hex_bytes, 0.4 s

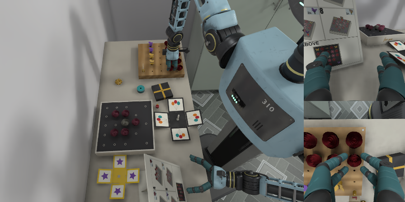R 105 807 741, 0 100 0, 5 0 -100, 28, tips 18 -22 131, 19 22 131, -19 22 131, -19 -22 131. L 162 826 154, -95 26 19, 20 0 98, 112, tips 19 66 131, 19 -66 131, -19 -66 131, -19 66 131. Base. Camera 1642, 0 85 53, 100 1 0

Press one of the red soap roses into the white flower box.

7F37F8873800800800BF9800800800800800800800800800800800800800800800800800800000800800800800800800800800800800800800800800800
